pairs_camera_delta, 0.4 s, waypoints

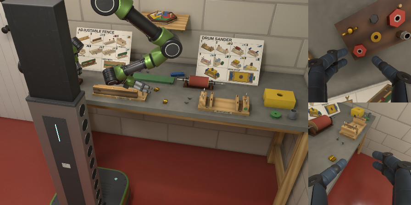R -35 -81 1651, 90 33 29, 18 31 -93, 50, tips 0 -34 145, 12 33 147, -12 33 147. L -530 -204 1996, 1 80 59, -74 -40 55, 48, tips 0 33 146, 12 -32 147, -12 -32 147. Base. Camera 1102, -1 -81 -59

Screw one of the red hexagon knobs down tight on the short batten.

R: position x=-1 y=+0 z=+0 grip=+1 thumb thumb_x=+0 thumb_y=+0 thumb_z=+0 index index_x=+0 index_y=+0 index_z=+0 middle middle_x=+0 middle_y=+0 middle_z=+0 | L: position x=-2 y=+0 z=+1 grip=+1 thumb thumb_x=+0 thumb_y=+1 thumb_z=+0 index index_x=+0 index_y=+0 index_z=+0 middle middle_x=+0 middle_y=+0 middle_z=+0 | base forward=+0 left=+0 turn_left=+0.0
